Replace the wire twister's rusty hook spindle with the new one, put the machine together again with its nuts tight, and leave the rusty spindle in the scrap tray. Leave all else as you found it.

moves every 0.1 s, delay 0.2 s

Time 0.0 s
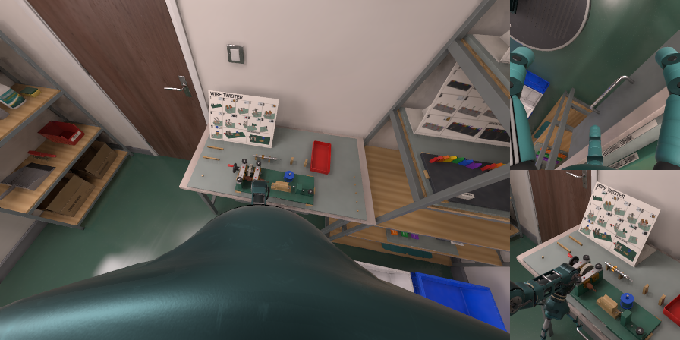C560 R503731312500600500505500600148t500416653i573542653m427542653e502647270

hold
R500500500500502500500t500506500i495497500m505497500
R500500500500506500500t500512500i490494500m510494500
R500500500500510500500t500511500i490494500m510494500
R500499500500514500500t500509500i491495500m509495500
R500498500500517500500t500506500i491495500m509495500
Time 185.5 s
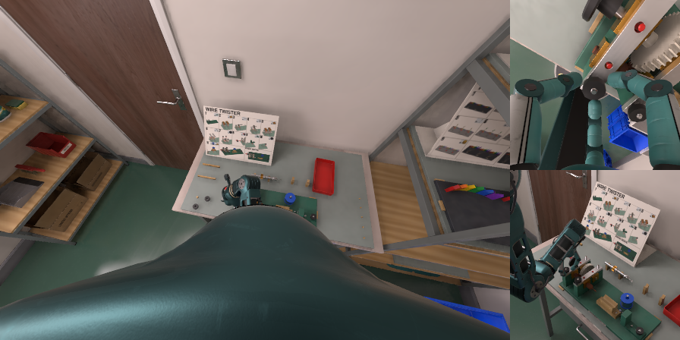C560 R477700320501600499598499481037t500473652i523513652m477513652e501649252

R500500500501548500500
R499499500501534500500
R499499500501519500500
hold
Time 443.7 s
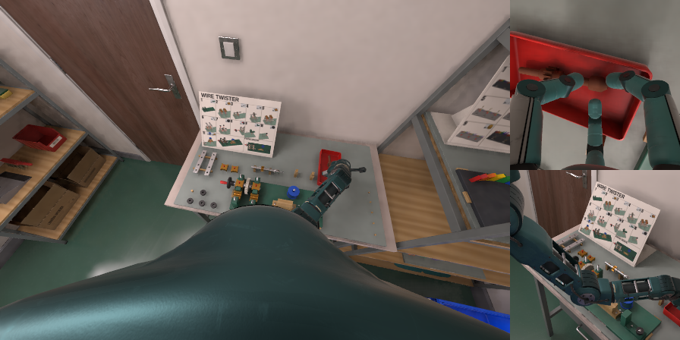C560 R599694359519594528450534420033t500475652i521512652m478513652e533637282

R479485502499484496500
R475489503499482495500
R473491504499482494500
R472494504499483495500
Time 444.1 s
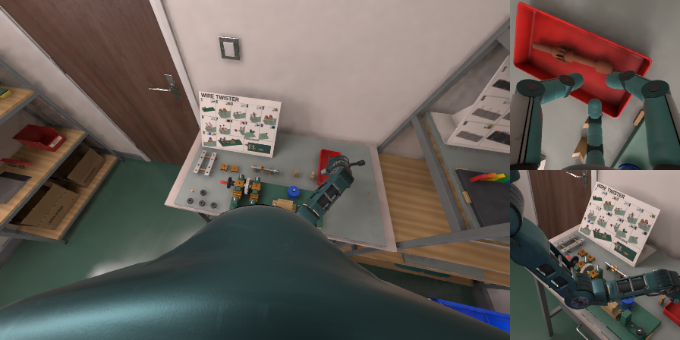C560 R593686359519593530468535412033t500475652i521512652m478513652e529639279

R472494503499483495500
R471495502500483494500
R470497502500483494500
R470499502501483495500
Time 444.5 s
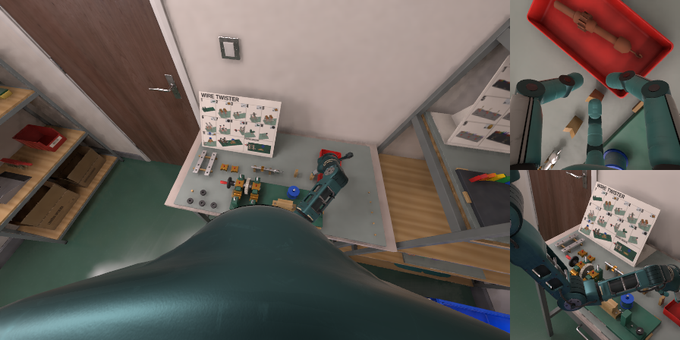C560 R581683360519592534495536407033t500475652i521512652m478513652e525642275

R470501503501483495500
R469502503502482495500
R468502503502482495500
R466502502502483495500
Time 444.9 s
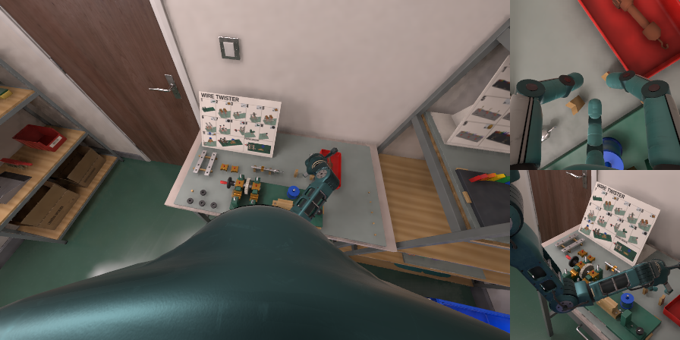C560 R568682361518590540522536409033t500475652i521512652m478513652e519645271

R465502502503483495500
R465502502503483495500
R465503501504483496500
R466503502504482497500
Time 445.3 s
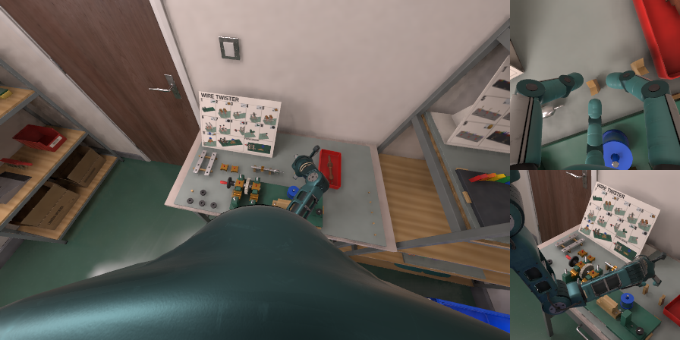C560 R553683362514587547548536420033t500475652i521512652m478513652e514647267

R467505502504482498500
R470509503504484499500
R474513502503487499500
R481513501502490500500
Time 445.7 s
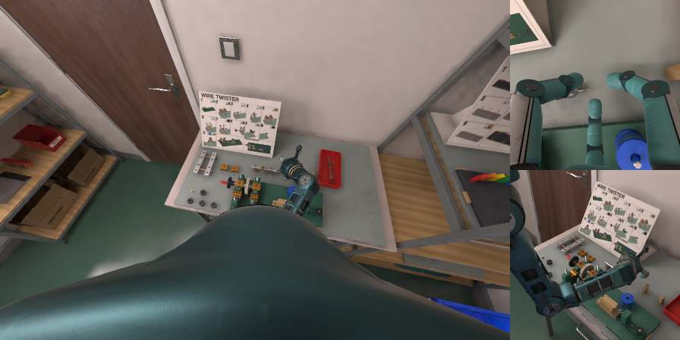C560 R538684363506583555569537437033t500475652i521512652m478513652e511648264

R486511501502492500500
R493507501
hold
hold
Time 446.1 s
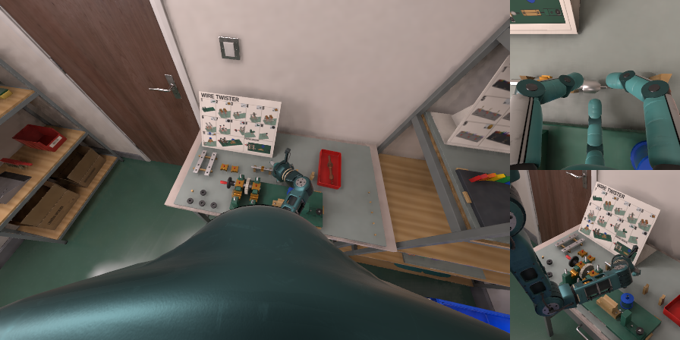C560 R528689363497581559578538451033t500475652i521512652m478513652e510648264

hold
R499505500
R499511500
R499512501
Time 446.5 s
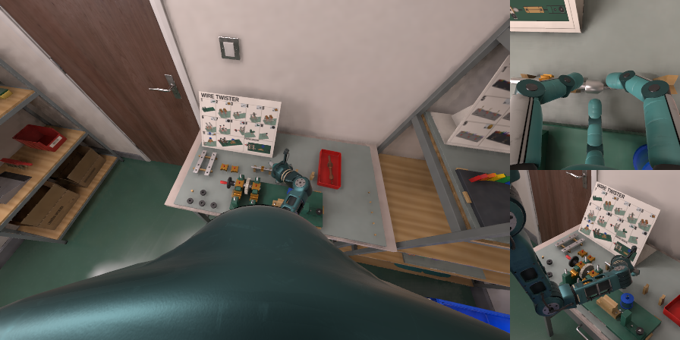C560 R528690363497581559579539452033t500475652i521512652m478513652e510648264

R500510502
R500508503
R500506503
R500504503
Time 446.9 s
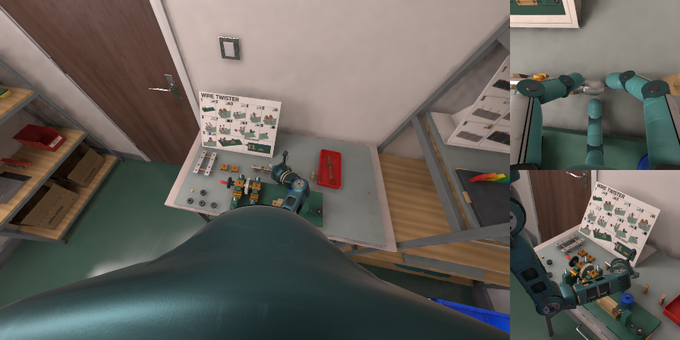C560 R527695364497581559578539452033t500475652i521512652m478513652e510648265

R500502503
hold
hold
hold
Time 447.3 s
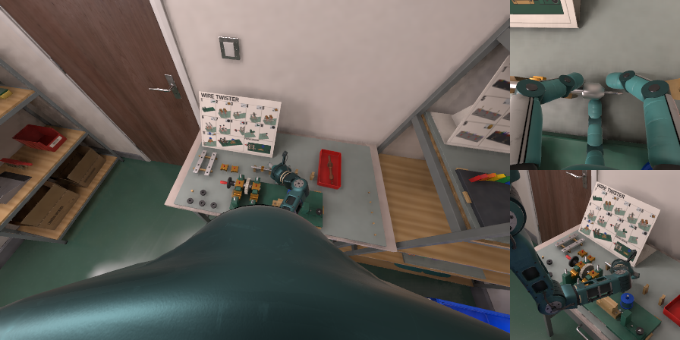C560 R527696365497581559579539452033t500475652i521512652m478513652e511647266

R499501500
R498502500t500502500i498499500m502499500
R498502500t500504500i496498500m504498500
hold
Rt500504500i496498500m504498500
Rt500504500i496498500m504498500
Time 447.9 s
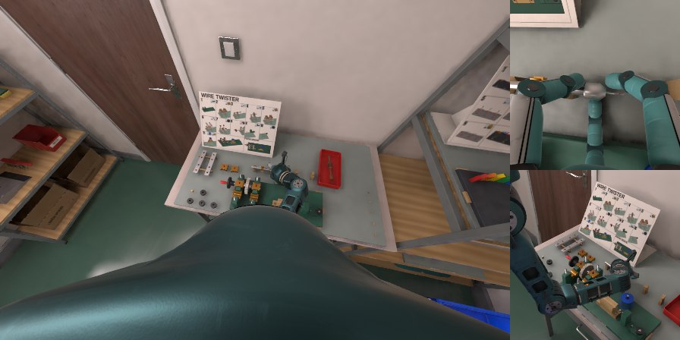C560 R527697365497581559578539452030t500477652i520511652m479512652e511647266

Rt500499500i496498500m504498500
R500500500i498499500m499500500
Rt500509496i490494494m511494494
Rt500519492i480488487m521488487
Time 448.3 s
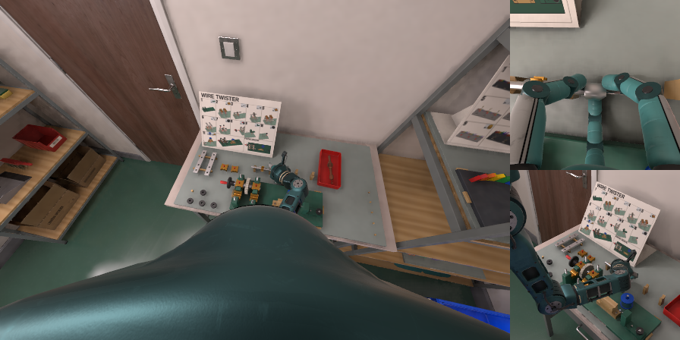C560 R527697365497581559578539452024t500478653i516509653m482510653e510647266

Rt500521490i476486483m525485484
Ri476486484
Rt500520490i475486483m526485483
Rt500521489i473485482m528484481
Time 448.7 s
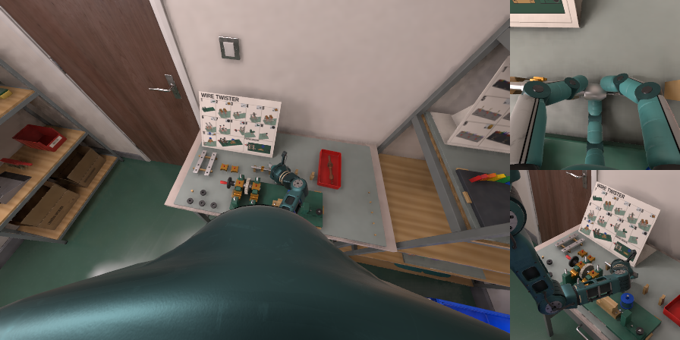C560 R527697365497581559579539452019t500481651i514508651m484509652e511647266

hold
Ri474485482
hold
R500499500
R500497500
R500494500
R500492500
R500491500
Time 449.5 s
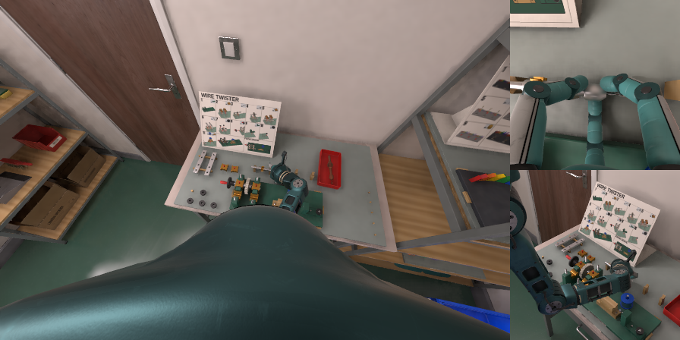C560 R527697365496581559579539452019t500481651i514508651m484509652e511647266

R500491500
R499489500
R499489500t500522488i474487483m529485481
R500491500500500501500i474487483m529485481
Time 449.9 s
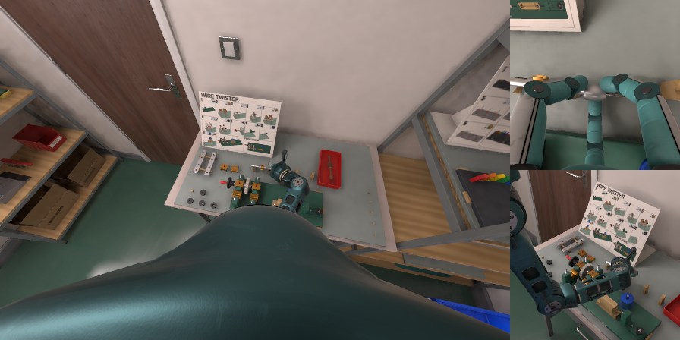C560 R527693365497581559579538452019t500481652i514508651m484510652e510648265

R501493499i474487483m529485481
R501495500i474487483m529485481
R500498500i474487483m529485481
Ri474487483m529485481
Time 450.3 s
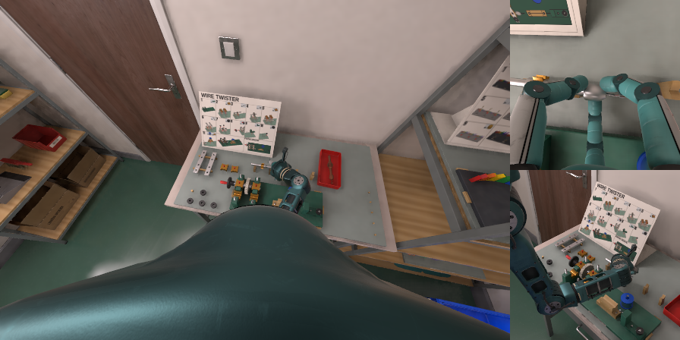C560 R527690365497581559579538452019t500481652i514508651m484510652e510648265

Ri474487483m529485481
R500498499i474487483m529485481
R500493499i474488483m529485481
R500488498500499502500i474488483m529485480
R499483497500499503500i474488483m529485480
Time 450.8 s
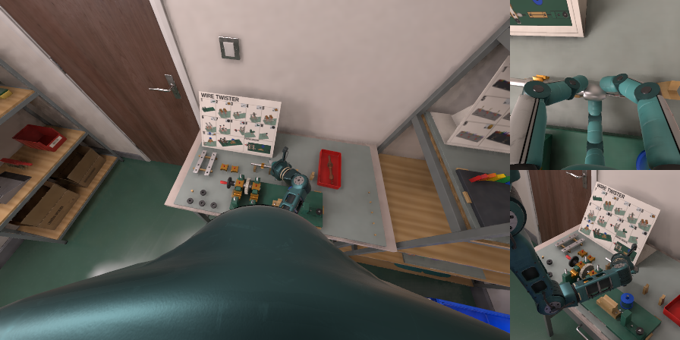C560 R527689365497581559579538451019t500481652i514508651m484510652e510648265

R498479496501499503500i474488484m529485481
R495476493500498503500i474488484m529485481
R493474489500498503500i474488484m529485481
R492475485i474488484m529485481
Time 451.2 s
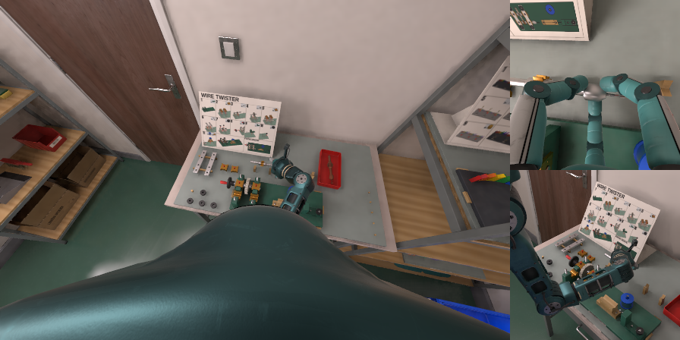C560 R526681364493581559578541453019t500481652i514508651m484510652e510648265

R490478481500499502500i474488484m529485481
R489483479500498502500i474488484m529485481
R487488476i474489484m529485481
R487493475500499501500i474489484m529485481
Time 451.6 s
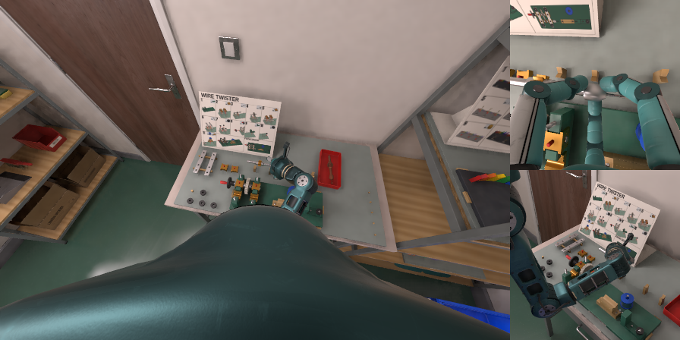C560 R522671357490581558578543454019t500481652i514508651m484510652e508648261

R486496474499499501500i474489484m529485481
R486498474i474489484m529485481
R487498474499500501500i474489484m529485481
R487498473i474489484m529485481
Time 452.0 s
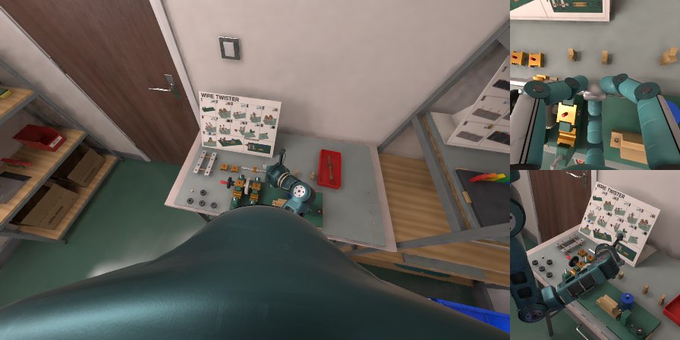C560 R516668346488581558578543455019t500481652i514508651m484510652e503649253

R487499473i474489484m529485480
R488502474i474489484m529485480
R489505474i474489484m529485480
R490509476i474490484m529485480
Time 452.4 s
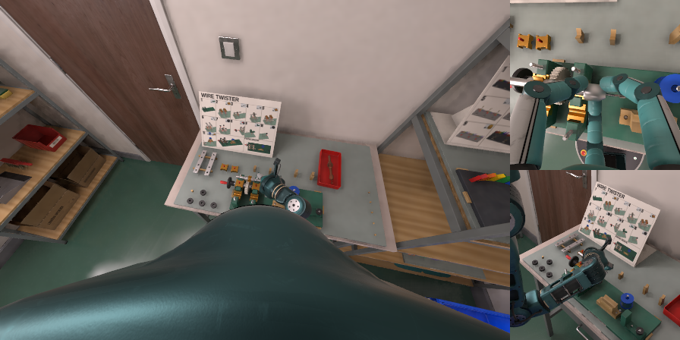C560 R511668334488581557578543455019t500481652i514508651m484510652e496649243

R492514479i474490484m529485480
R495519486i474490484m529485480
R497521493i474490484m529485480
R499519497t500522487i474490484m529486480
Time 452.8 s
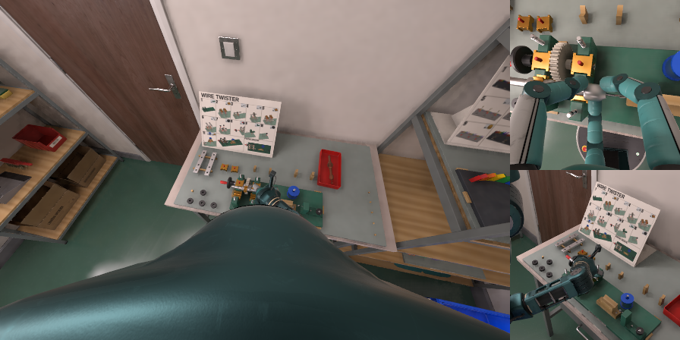C560 R508673324488581557578543455019t500481652i514508651m484510652e488647234

R500515499i474490484m529486480
R500508500i474490484m530486480
Ri474490484m530486480
Ri474490485m530486480
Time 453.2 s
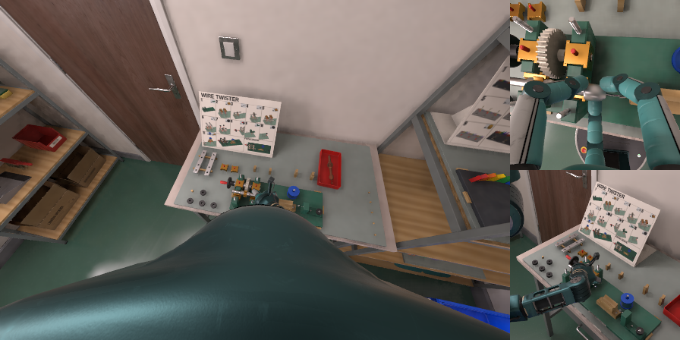C560 R507681323488581557578543455019t500482651i514508651m483510652e486646231

Ri474490485m530486480
Ri474491485m530486480
R500502500i474491485m530486480
R500505500i474491485m530486480
R500507500i474491485m530486480
R500507500i474491485m530486480
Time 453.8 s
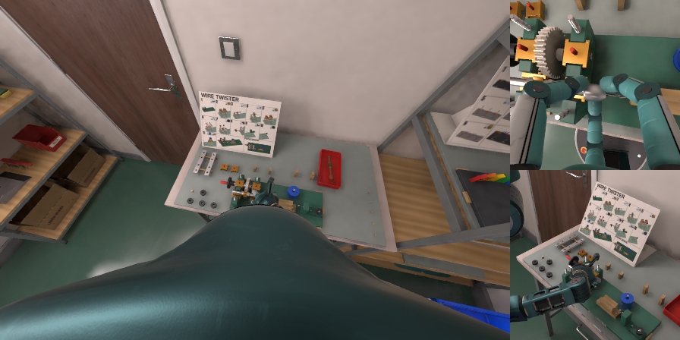C560 R507682323488581557578543455019t500482651i514508651m484510652e486646231

R499507500i474491485m530486480
R499507500i474491485m530486480
R499506500i474491485m530486480
R500504500i474491485m530486480
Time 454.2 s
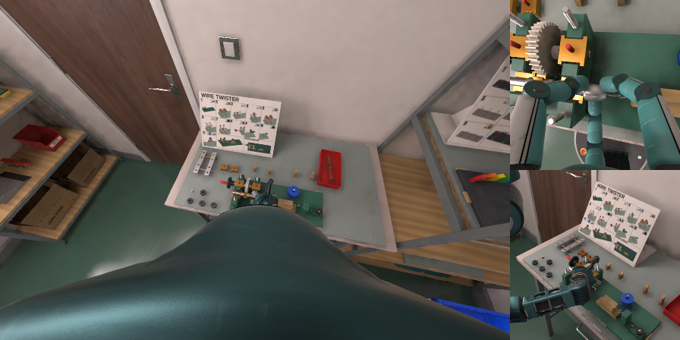C560 R507685323488581557578543455019t500482651i514508651m484510652e486646231

R500502500i474491485m530486480
R500502500i474491485m530486480
R500502500i474491485m530486480
R500502500i474491485m530486480
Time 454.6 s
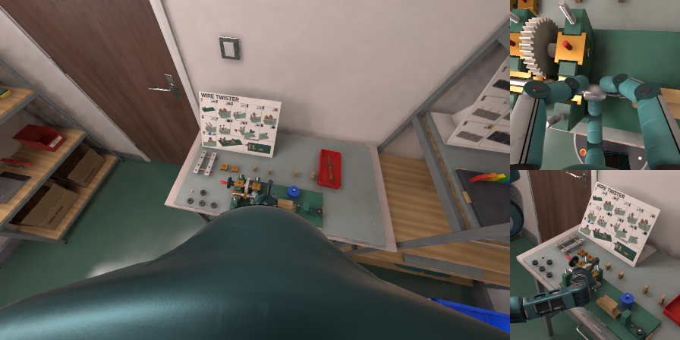C560 R507687323488581557578543455019t500482651i514508651m484510652e486646231

Ri474491485m530486480
Ri474492485m530486480
Ri474492485m530486480
Ri474492485m530486479
Ri474492485m530486479
R501501499i474492485m530486479
R502501499i474492485m530486480
Ri474492486m530486480
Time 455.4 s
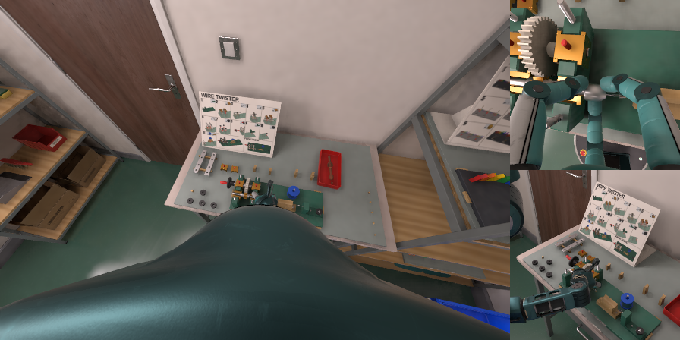C560 R507688324488581557578543455019t500482651i514508651m484510652e486646231

Ri474492485m531486479
Rt499522488i474492485m531486479
Ri474492486m530486480
R501501500t500517491i481492490m524489486
Rt500506497i493498497m509496496
R501500500t500499500i501500500m499500500
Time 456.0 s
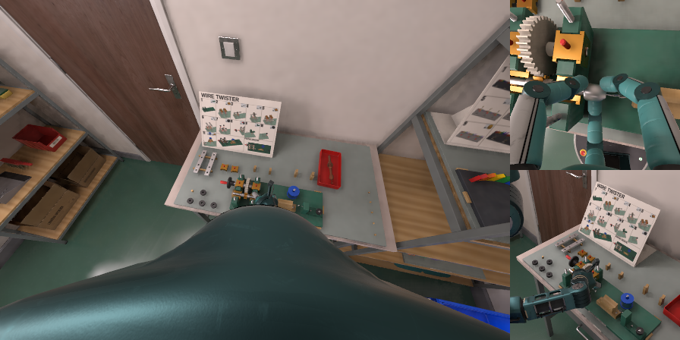C560 R507688323488581557578544455019t500481651i514508651m484509652e486646231

Rt500499500
Rt500499500i501501500m499501500
Rt500499500
hold
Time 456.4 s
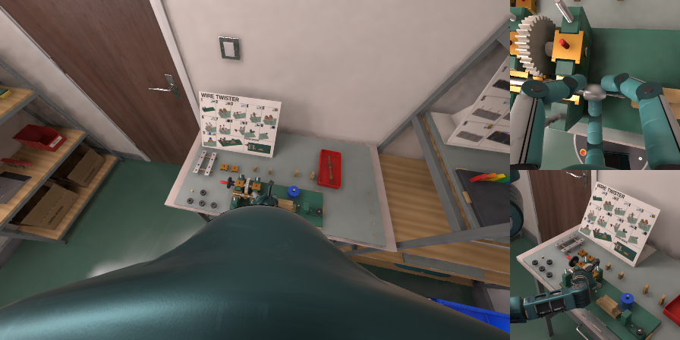C560 R507688323488581557578543455023t500479652i516509652m482511652e486646231

Rm500500499
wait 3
R500498499
R500496498
R501493498t500501499
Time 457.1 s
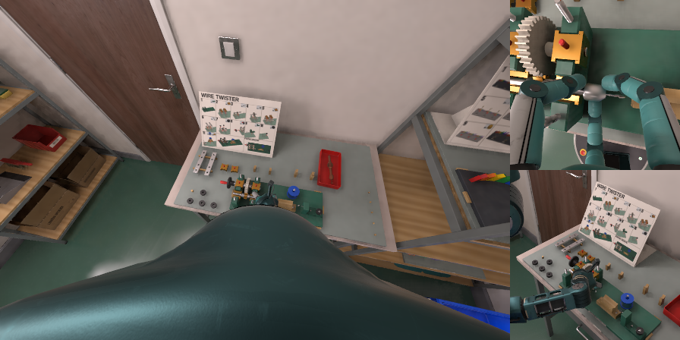C560 R507688323488581557578543455025t500478652i516509652m481511652e486646232

R501492498499500500500
R500490499497500500500m501500500
R500487500496501500500
R500486500496501500500t500499501i503502500
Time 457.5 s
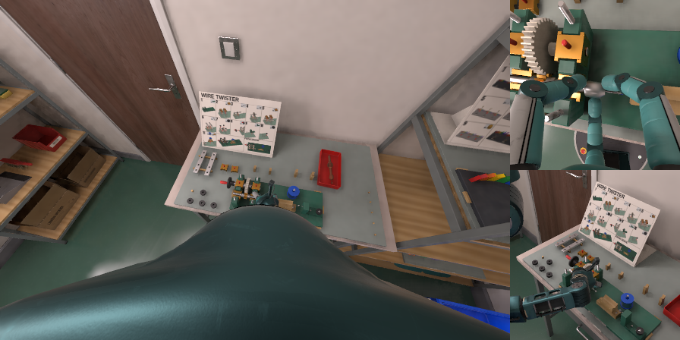C560 R508685322488582557578543455025t500479651i516509652m480511652e486646232

R500486500496500501500t500498501m499501500
R500491500497500501500t500498501i504502501m499501501
hold
Rt500499501
